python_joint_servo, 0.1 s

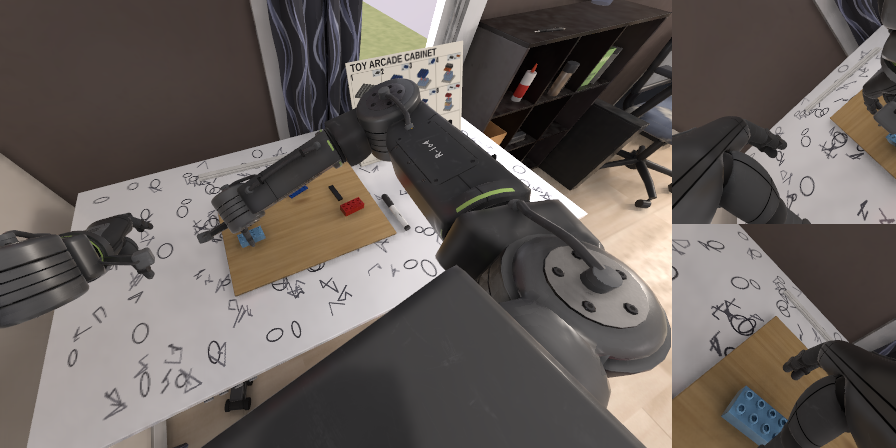R joints 87 24 -112 102 43 -70 100, 532 -43 772, -1 0 -100, 100 -8 -1, 81, tips 13 -11 103, 19 89 104, 5 89 105, -9 34 55, -18 33 50. L joints 108 50 -115 134 41 -65 90, 478 123 904, 17 -3 -99, -97 17 -17, 81, tips 12 8 104, 20 -86 105, 5 -87 105, -9 -34 55, -18 -33 50. Torso joints 627. Base. Head -33 55. Camera 115 -39 1286, 48 -32 -82, -55 -84 0
right.servo_j([1.527, 0.411, -1.957, 1.789, 0.747, -1.223, 1.746])
right.gripper.move(0.081)
right.move_thumb(0.013, -0.011, 0.103)
right.move_index(0.019, 0.089, 0.104)
right.move_middle(0.005, 0.089, 0.105)
right.move_ring(-0.009, 0.034, 0.055)
right.move_little(-0.018, 0.033, 0.050)
left.servo_j([1.887, 0.873, -2.012, 2.333, 0.719, -1.142, 1.563])
left.gripper.move(0.081)
left.move_thumb(0.012, 0.008, 0.104)
left.move_index(0.020, -0.086, 0.105)
left.move_middle(0.005, -0.087, 0.105)
left.move_ring(-0.009, -0.034, 0.055)
left.move_little(-0.018, -0.033, 0.050)
torso.move(0.627)
base.move(0.000, 0.000, 0.000)
head.move(-0.578, 0.953)

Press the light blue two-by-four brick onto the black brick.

right.servo_j([1.524, 0.409, -1.958, 1.784, 0.745, -1.221, 1.746])
right.move_thumb(0.013, -0.009, 0.104)
right.move_index(0.020, 0.086, 0.105)
left.move_thumb(0.013, 0.008, 0.104)
left.move_index(0.020, -0.085, 0.105)
